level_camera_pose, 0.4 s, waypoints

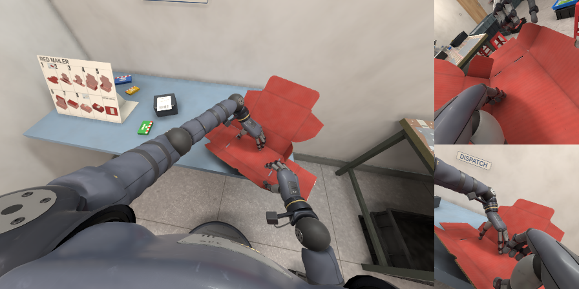R 190 514 221, -25 79 55, 18 -52 83, 45, tips 15 17 125, 21 77 126, 4 77 125, -13 78 122, -27 79 110. L 164 591 428, 3 100 -1, -83 4 56, 96, tips 15 13 122, 21 -106 124, 4 -106 126, -12 -107 121, -28 -105 102. Base. Camera 1406, 0 82 58, 100 0 0
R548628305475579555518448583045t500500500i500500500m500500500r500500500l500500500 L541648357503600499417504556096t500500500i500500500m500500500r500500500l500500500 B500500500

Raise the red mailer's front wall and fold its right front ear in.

R536631305490582556500444583044m500499500r500499500l500499500 L541650357502600498417503556089t499495501m498503501
